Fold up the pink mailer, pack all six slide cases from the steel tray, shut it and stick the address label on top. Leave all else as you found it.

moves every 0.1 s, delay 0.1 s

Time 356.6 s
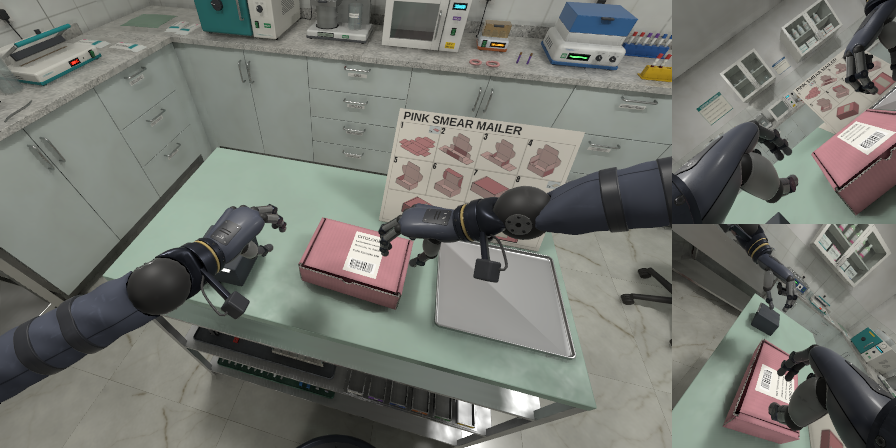C549 R531618333483598509412480544040t515520624i524574626m507574626r490540566l479539559e617527286 L469614340528582549460557428028t515475625i524432626m506431625r490460566l478461559e378596256 E500549

R530489482501505501500e538526451
R538485478501506502500e544541431
R541483475501506503500e538550420
R536485477501505502500e523542431
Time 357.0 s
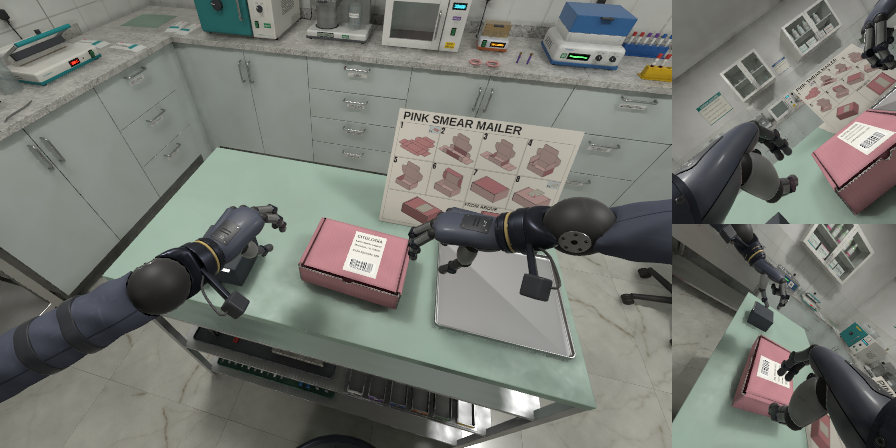C549 R545612325481597513417477551041t515519624i524575626m507575626r490540566l479539559e633538264 L469614340528582549460557428028t515475625i524432626m506431625r490460566l478461559e378596256 E500549

R520492487500503501500e508523463
hold
hold
hold
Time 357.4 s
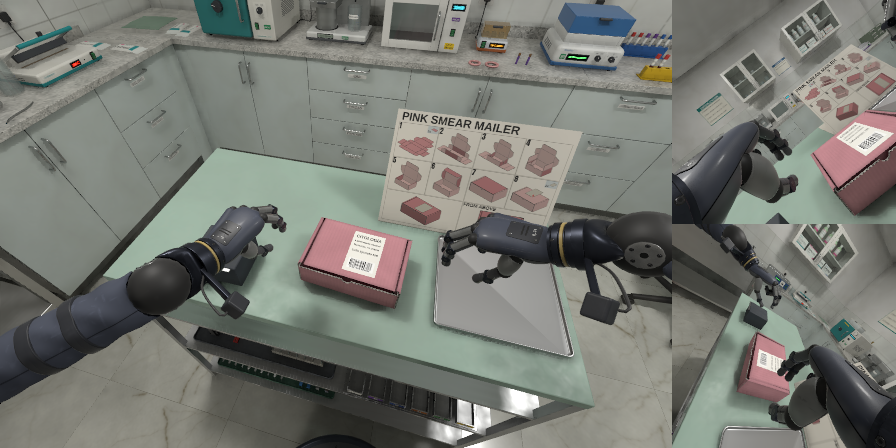C549 R554608320479597515420474555041t515519624i524575626m507575626r490540566l479539559e638550247 L469613341528582550460557428028t515475625i524432626m506431625r490460566l478461559e377596257 E500549

hold
hold
R500500497
hold
